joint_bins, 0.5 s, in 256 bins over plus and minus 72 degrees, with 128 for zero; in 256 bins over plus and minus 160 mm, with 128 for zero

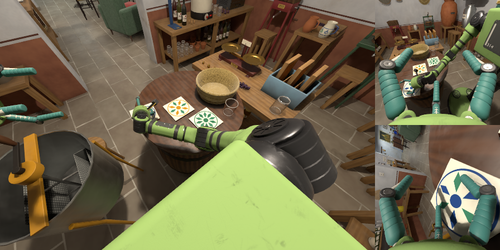R joints 31 10 -45 78 -29 -65 -80, 656 -136 42, 84 -28 -46, -49 -75 -44, 101. L joints 54 33 -23 90 -48 88 -27, 447 78 404, -29 -95 -9, -88 22 41, 102. Torso joints 830. Camera 105 -43 597, 44 -34 -83, -61 -79 0

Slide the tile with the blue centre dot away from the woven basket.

110 130 124 155 115 104 132 252 128 128 128 128 128 128 128 255 128
